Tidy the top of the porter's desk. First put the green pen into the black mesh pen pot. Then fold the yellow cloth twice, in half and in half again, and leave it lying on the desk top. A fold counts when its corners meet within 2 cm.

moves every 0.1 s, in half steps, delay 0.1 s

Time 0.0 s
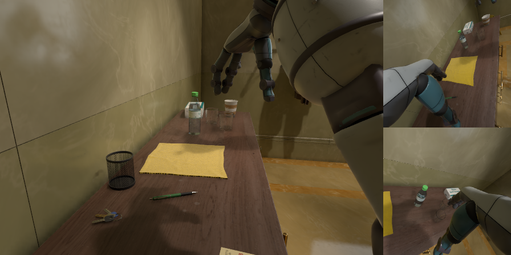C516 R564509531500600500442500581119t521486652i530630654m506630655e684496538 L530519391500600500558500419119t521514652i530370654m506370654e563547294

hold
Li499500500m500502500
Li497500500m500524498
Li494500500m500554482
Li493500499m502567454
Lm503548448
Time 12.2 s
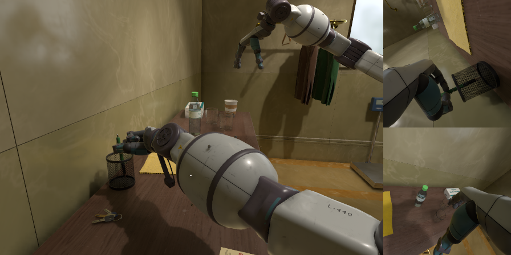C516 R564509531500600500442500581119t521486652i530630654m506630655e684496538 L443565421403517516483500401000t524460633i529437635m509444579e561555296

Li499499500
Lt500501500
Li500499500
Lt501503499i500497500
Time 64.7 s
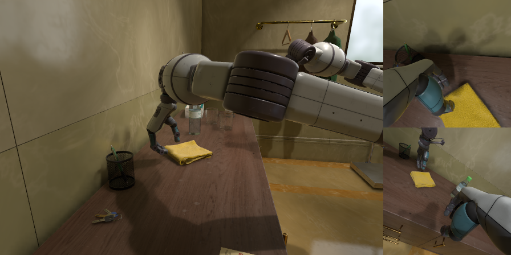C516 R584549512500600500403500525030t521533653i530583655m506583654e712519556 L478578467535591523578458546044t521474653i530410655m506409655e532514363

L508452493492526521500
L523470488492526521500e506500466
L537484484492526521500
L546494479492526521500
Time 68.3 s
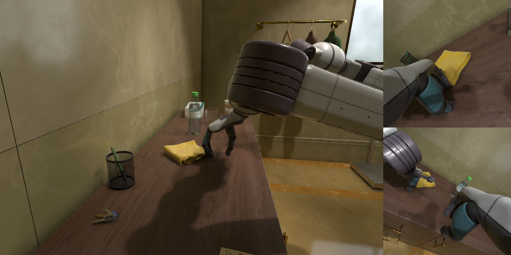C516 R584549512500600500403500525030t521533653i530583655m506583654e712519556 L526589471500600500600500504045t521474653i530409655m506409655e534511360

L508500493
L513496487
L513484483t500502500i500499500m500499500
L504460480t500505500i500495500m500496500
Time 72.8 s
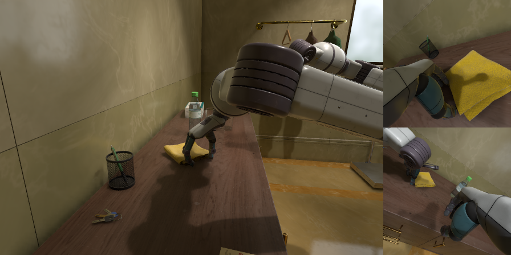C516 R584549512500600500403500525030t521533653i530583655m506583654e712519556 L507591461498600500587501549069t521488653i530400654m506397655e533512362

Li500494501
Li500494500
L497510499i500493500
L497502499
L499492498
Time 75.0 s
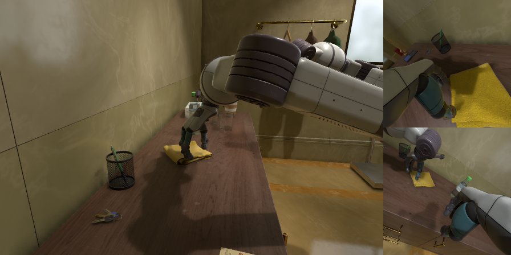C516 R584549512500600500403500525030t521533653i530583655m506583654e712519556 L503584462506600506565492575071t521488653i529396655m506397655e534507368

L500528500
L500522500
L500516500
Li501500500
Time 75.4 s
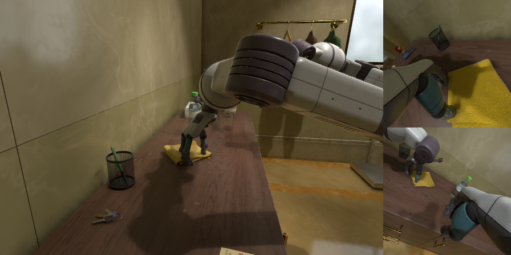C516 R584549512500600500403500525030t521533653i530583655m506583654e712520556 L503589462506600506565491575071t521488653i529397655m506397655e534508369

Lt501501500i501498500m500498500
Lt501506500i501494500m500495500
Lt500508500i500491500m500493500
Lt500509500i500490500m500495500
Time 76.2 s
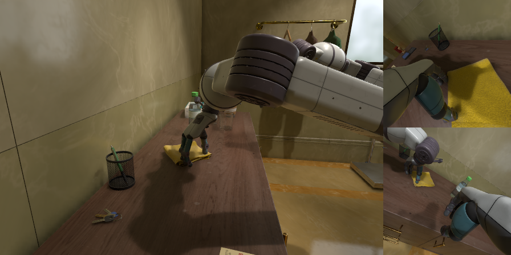C516 R584549512500600500403500525030t521533653i530583655m506583654e712520556 L503589462505600506565492575086t521496653i530391655m506390655e534508369

hold
Lt501500500i500498500
Lt500495501i500504501m500502500
L499506498500500500500t500491501i500507501m500503500
L500504500495500504500t500491501
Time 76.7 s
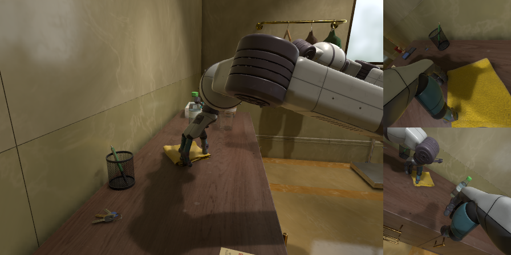C516 R584549512500600500403500525030t521533653i530583655m506583654e712520556 L503589462505600506565492575085t521496654i530390655m506391655e534508369

L503498503488500508500t500493500i500506500
L506494506482500515500m500501500e511464551
L507490508478500518500t500499500m500501500e517450564
L504484505484502514500m500502500e516458547
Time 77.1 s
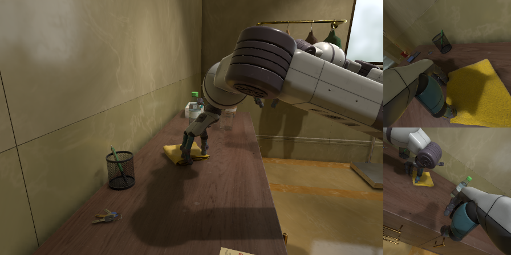C516 R584549512500600500403500525030t521533653i530583655m506583654e712520556 L504588463497600497565504576074t521489654i530396655m506393655e535504375

L500478500m500503500e509476516
L497464499499510498500m500502500
R499500498 L497450499501522497500t500501499
L496442495503530497500t500505499i500494500m500495500
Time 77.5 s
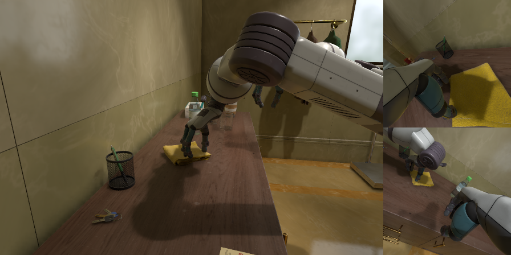C516 R584550512500600500403500526030t521533653i530583655m506583654e712519556 L503582463493599492569510572073t521489654i530396655m506395655e537498379

L492444488503534495500m500494500
L489458485503530497500
hold
L497500499500504500500
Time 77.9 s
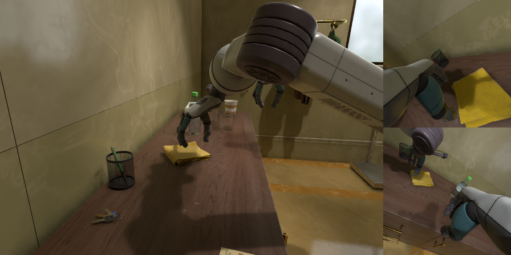C516 R584549512500600500403500526030t521533653i530583655m506583654e712519556 L502572461494600495583507555083t521494653i530391655m506390655e539496367

L499502503
hold
hold
L494488489502510499500
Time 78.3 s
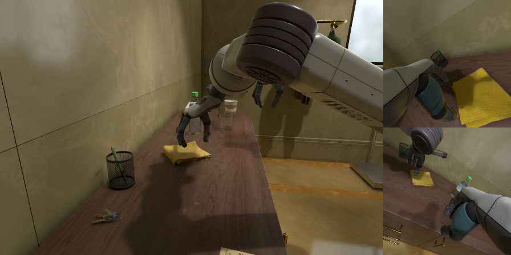C516 R584549511500600500403500525030t521533653i530583655m506583654e712519556 L502572461494600495583507555083t521494653i530390655m506390655e539496366

R500500500 L488478483501522497500t500503500i500496500m500497500
L483470474503530495500
R499500498 L480466473503534495500t500503500
L480466471505536496500
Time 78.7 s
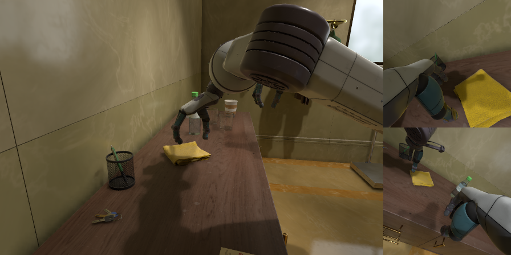C516 R584549512500600500403500526030t521533653i530583655m506583654e712519556 L499567457496600497591505541089t521496653i530387655m506387655e539499358

L480466473505534496500
L482472477503530497500
L485476480501526497500
R501500502 L489480485501520497500
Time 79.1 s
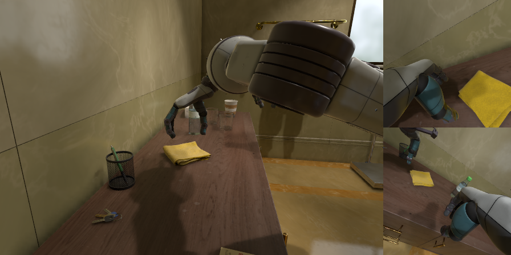C516 R584549511500600500403500525030t521533653i530583655m506583654e712519556 L495561451499600499598501518090t521497653i530387655m506387655e540506343

L492484488502514499500
L496492493502508499500
hold
L498500501
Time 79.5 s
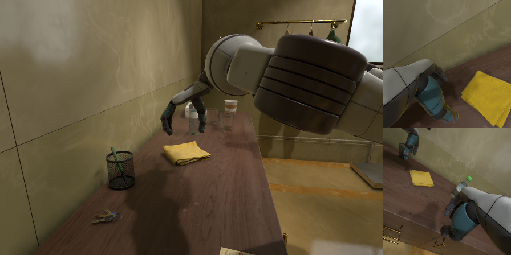C516 R584549511500600500403500525030t521533653i530583655m506583654e712519556 L494558449500600500600500509090t521497653i530387655m506387655e541511337

hold
R500500500 L502500506
L515508525500496500500
L527516548500492500500
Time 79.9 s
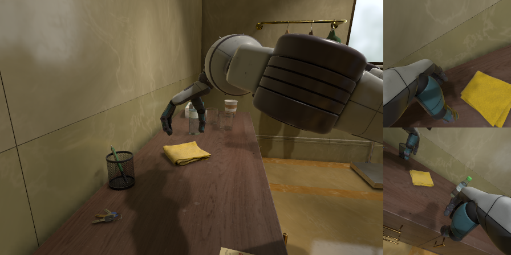C516 R584549511500600500403500525030t521533653i530583655m506583654e712519556 L494558450500600500600500510090t521497653i530387655m506387655e541510337

L536522570500488500500
L540524584499486498500
L542524587499486498500e496450602
L541524585500486500500e499460604
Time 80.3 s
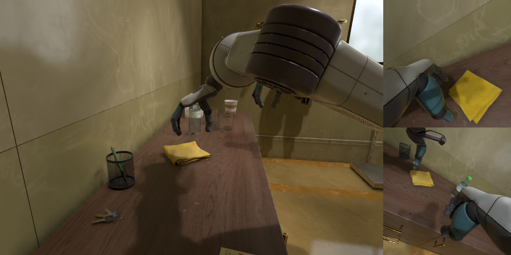C516 R584549511500600500403500525030t521533653i530583655m506583654e711519556 L502563465500600500598500518090t521497653i530387655m506387655e540500352

L542524583500486500500e501466605
L542524583500486500500
L541524585500486500500
L541526585500488500500
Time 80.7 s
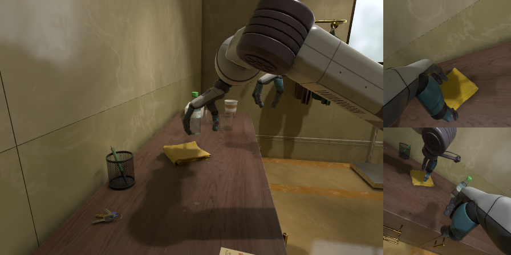C516 R584549512500600500403500525030t521533653i530583655m506583654e712519556 L511569485500600500595500530090t521497653i530387655m506387655e541490380

L542524587500488500500
L540526584500488500500e513502601
L532540570502488499500e498532583
L521554550502492499500e489546561
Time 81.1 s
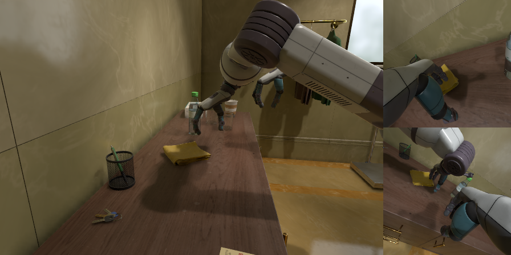C516 R584549512500600500403500525030t521533653i530583655m506583654e711519556 L519574501500600499593500537090t521497653i530387655m506387655e543489397

L506562525500496500500e489538537
L500558506e491528518
L497550497e489526506
L497536497e486528496
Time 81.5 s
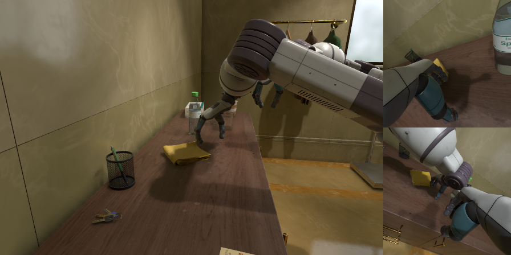C516 R584550512500600500403500525030t521533653i530583655m506583654e711520556 L521586506500600499592500540090t521497653i530387655m506387655e541497407

L491520497e485530492
L486508496e485528486
L484500497
L486500496
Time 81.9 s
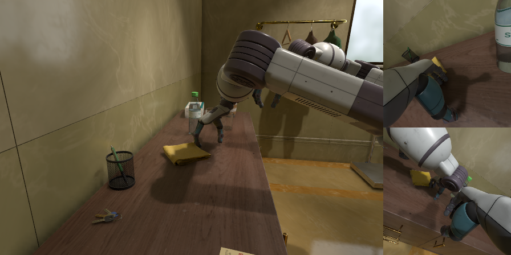C516 R584550512500600500403500525030t521533653i530583655m506583654e712519556 L518590506500600500592500540090t521497653i530387655m506387655e538503406

L486500496
L486500496
L489500497
hold
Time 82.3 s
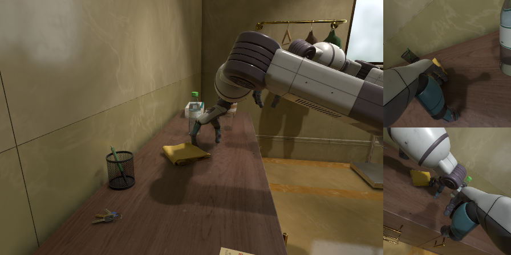C516 R584549512500600500403500525030t521533653i530583655m506583654e712519556 L516590505500600499592500540090t521497653i530387655m506387655e538504405

hold
hold
L505500503
L509500503
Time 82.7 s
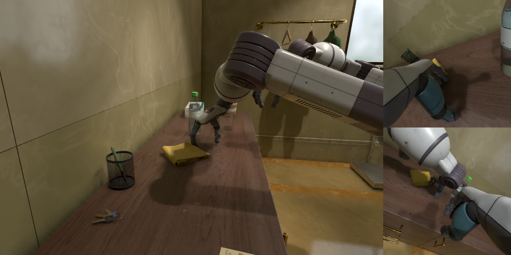C516 R584549512500600500403500525030t521533653i530583655m506583654e712519556 L516590505500600500592500540090t521497653i530387655m506387655e538504405

L516496505
L520488504
L514462504
L504434499
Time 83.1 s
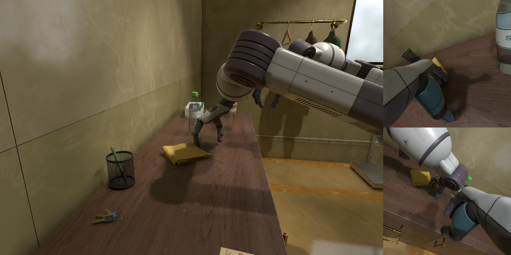C516 R584550512500600500403500525030t521533653i530583655m506583654e711519556 L519587506500600500592500540090t521497653i530387655m506387655e539502405

L492416482502502499500
L482416460500506500500e498476437
L469436432500512500500
L461460414500514500500
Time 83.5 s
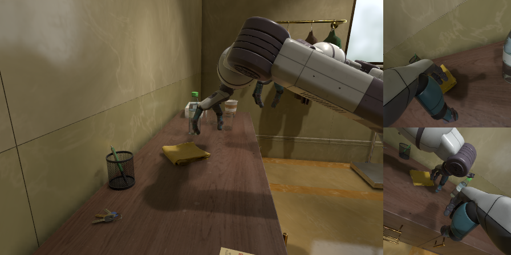C516 R584549512500600500403500525030t521533653i530583655m506583654e712519556 L517571500500600500593500537090t521497653i530387655m506387655e539497398

L457474403500514500500
L455474403500516500500
L456474405500516500500
L458474404500516500500e496542386
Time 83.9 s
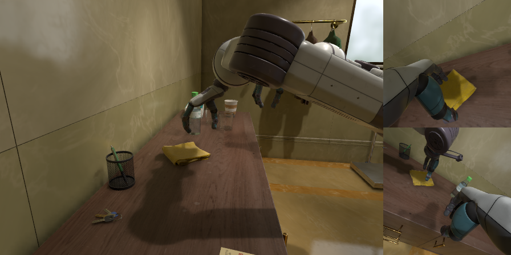C516 R584549512500600500403500525030t521533653i530583655m506583654e712519556 L506564477500600500597500525090t521497653i530387655m506387655e537500368

L458474406500514500500
L457476409500514500500
L462478418500514500500
L468482430498512501500
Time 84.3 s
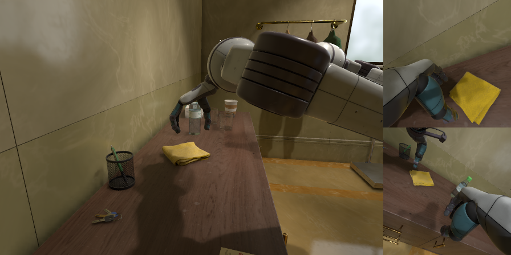C516 R584549511500600500403500525030t521533653i530583655m506583654e712520556 L499560460500600501599500515090t521497653i530387655m506387655e537508351

L475484445498508501500
L480488460500506500500
L489494478
hold
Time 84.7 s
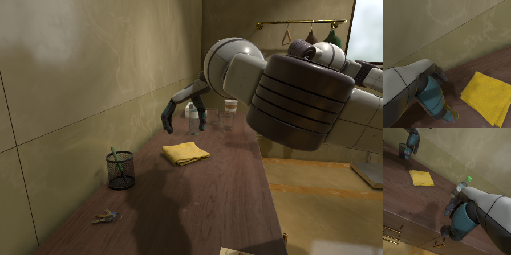C516 R584549511500600500403500525030t521533653i530583655m506583654e712520556 L494557449500600501600500509090t521497653i530387655m506387655e539517337

hold
hold
L500502500
hold
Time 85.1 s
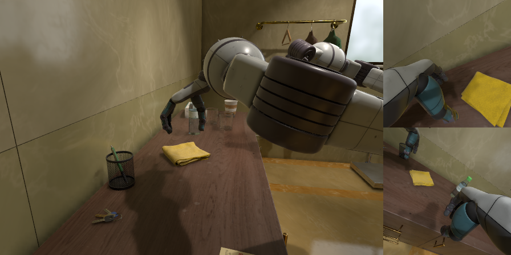C516 R584549512500600500403500525030t521533653i530583655m506583654e711519556 L494557449500600500600500510090t521497653i530387655m506387655e539517337

hold
hold
hold
hold
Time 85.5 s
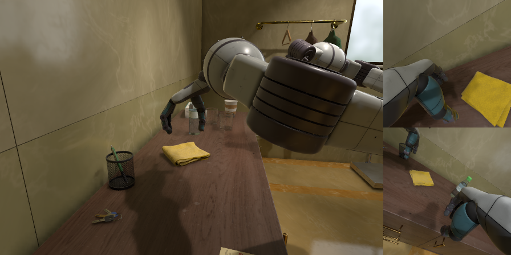C516 R584549512500600500403500525030t521533653i530583655m506583654e712519556 L494557449500600500600500510090t521497653i530387655m506387655e539517337

hold
hold
hold
hold
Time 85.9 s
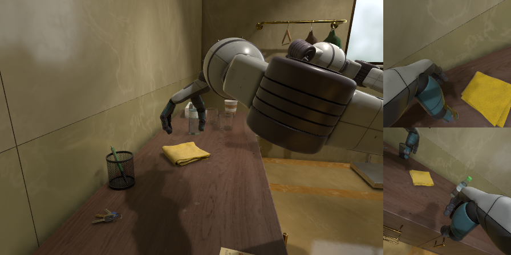C516 R584549512500600500403500525030t521533653i530583655m506583654e712519556 L494557449500600500600500510090t521497653i530387655m506387655e539517337

done
